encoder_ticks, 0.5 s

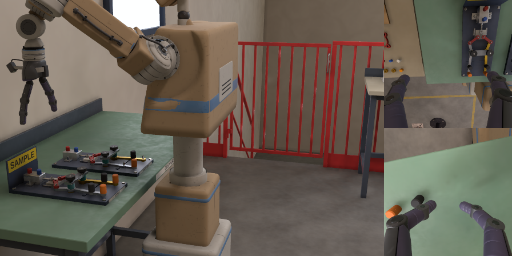R joints 100 91 -121 90 -69 1 12, 228 -600 911, -1 2 -100, 22 97 2, 39, tips 0 -28 146, 0 27 147. L joints 143 41 -128 117 -74 34 -112, 338 313 1153, 0 0 -100, 0 -100 0, 126, tips 0 75 146, 0 -74 147. Torso joints 588. Base. Camera -430 1424 1472, 27 -92 -27, -96 -28 0
3186,3083,671,3073,1264,2056,2185,39,0,-28,146,0,27,147,3679,2516,595,3380,1209,2433,770,126,0,75,146,0,-74,147,588,0,0,2048

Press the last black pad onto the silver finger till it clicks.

3143,3053,668,2879,1302,2130,2032,38,0,-28,146,0,27,147,3679,2517,594,3380,1209,2432,769,126,0,75,146,0,-74,147,588,0,0,2048
